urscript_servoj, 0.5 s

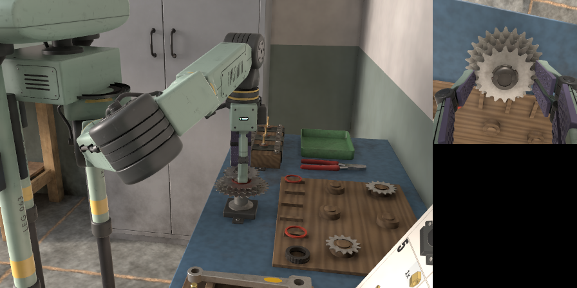R joints 53 105 -62 134 -59 98 -111, 502 96 97, 0 0 -100, -32 95 0, 75. Torso joints 572. Base. Camera 733 -738 459, -31 89 -34, 95 32 0
servoj([0.9285, 1.8319, -1.0734, 2.3473, -1.0316, 1.7173, -1.9443])
rq_move(96)
set_torso([0.572])
set_base([0.000, 0.000, 0.0000])

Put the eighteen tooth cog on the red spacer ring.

servoj([0.9288, 1.8268, -1.0820, 2.3525, -1.0393, 1.7127, -1.9438])
rq_move(120)
